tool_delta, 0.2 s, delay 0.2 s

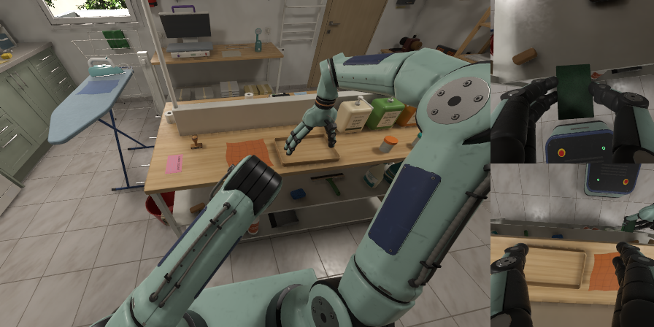R 258 490 563, 0 100 0, -99 0 -17, 152, tips 0 -92 177, 15 90 178, -15 90 178. L -98 883 476, -6 87 49, 100 1 10, 48, tips 0 38 177, 15 -32 178, -15 -33 179. Camera 1585, 0 72 69, 100 0 0

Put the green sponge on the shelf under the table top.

R500500500 L533508594502497496485t500496500i500502500m500503500
